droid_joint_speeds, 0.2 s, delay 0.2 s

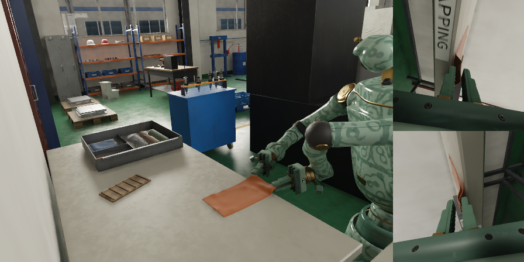R joints 50 38 -62 101 -134 6 89, 585 -31 20, 59 79 -14, -9 -11 -99, 13. L joints 104 -9 -140 108 98 -158 131, 521 66 18, 94 31 -15, 14 4 99, 13. Torso joints 209. Base. Camera 751 964 570, 7 -94 -32, -100 -5 -7

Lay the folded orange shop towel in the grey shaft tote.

[0.00, 0.00, 0.00, 0.00, 0.00, 0.00, 0.00, 1.00, -0.01, 0.00, 0.00, -0.01, -0.01, 0.00, -0.01, 0.99, 0.000, 0.000, 0.000, 0.00]
